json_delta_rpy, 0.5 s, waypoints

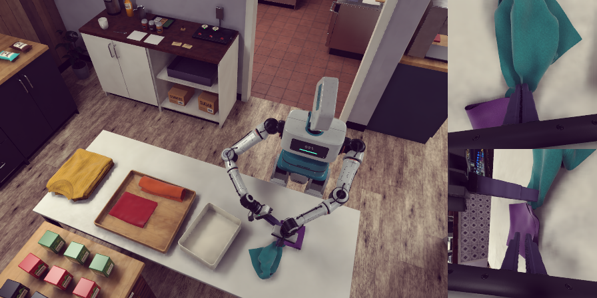R 484 -27 44, 6 84 -53, -4 -53 -85, 12. L 578 -10 22, 0 -11 -99, 0 -99 11, 2. Base. Camera 1346 -31 1721, -59 -24 -77, -37 93 -1

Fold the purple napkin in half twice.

{"right": {"position": {"x": 29.5, "y": -33.7, "z": 22.1}, "rotation": {"roll": -1.5, "pitch": 0.5, "yaw": -1.1}, "grip": 0.13}, "left": {"position": {"x": 0.3, "y": 0.0, "z": 0.0}, "rotation": {"roll": 0.1, "pitch": 0.0, "yaw": 0.0}}, "base": {"forward": 0.1, "left": 0.0, "turn_left": 0.0}}
